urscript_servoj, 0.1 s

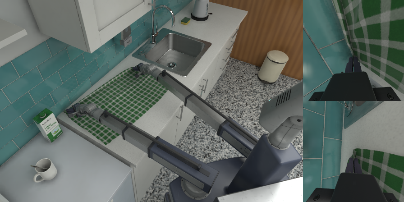R joints -27 235 237 -1 -32 83, 1010 316 21, 76 38 -52, -40 -36 -84, 2. L joints 43 147 144 -13 -32 -91, 684 801 22, 54 66 -52, -53 -21 -82, 2. Torso joints 568. Camera -328 482 1123, 66 -15 -74, -22 -98 0
servoj([-0.4692, 0.235, 0.237, -0.0142, -0.5506, 1.4469]) # right
rq_move(247) # right
servoj([0.7509, 0.147, 0.144, -0.2268, -0.5608, -1.5867]) # left
rq_move(248) # left
set_torso([0.568])

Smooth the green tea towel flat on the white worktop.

servoj([-0.4654, 0.234, 0.235, 0.0041, -0.5470, 1.4333]) # right
rq_move(255) # right
servoj([0.7568, 0.145, 0.142, -0.1917, -0.5544, -1.6110]) # left
rq_move(255) # left
